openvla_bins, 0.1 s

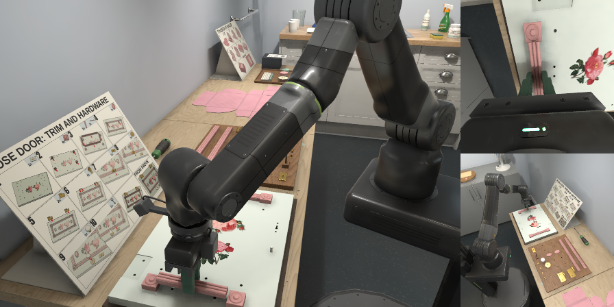R -71 233 654, -3 88 47, 25 -45 86, 19. Base. Camera 545, 0 -89 -46

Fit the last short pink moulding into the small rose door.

129 129 128 128 128 128 0 128 128 128
